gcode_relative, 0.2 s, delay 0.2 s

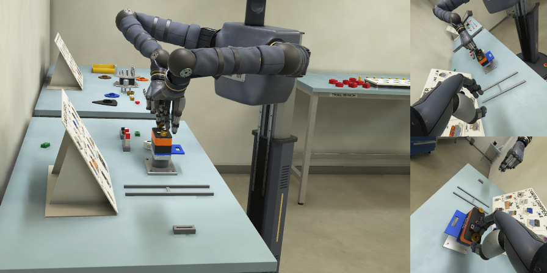R 392 -53 1008, 0 -1 -100, 56 83 -1, 23, tips 15 28 124, 24 67 125, 6 65 125, -10 41 60, -22 40 54. L 581 290 1088, 0 0 -100, 34 94 0, 26, tips 14 -26 124, 24 -67 125, 6 -67 125, -10 -40 66, -22 -39 60. Base. Camera 1465 1550 1490, -60 -76 -27, -79 60 8

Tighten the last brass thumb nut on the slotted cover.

T1 G91 G1 X1.7 Y0.5 Z-0.2 A-0.2 B0.0 C11.4 S24.4
T1 M100 (ring) 0.0 0.8 1.2
T1 M100 (little) 0.7 0.2 1.6
T2 G91 G1 X0.0 Y0.0 Z0.0 A0.0 B0.0 C0.0 S26.3
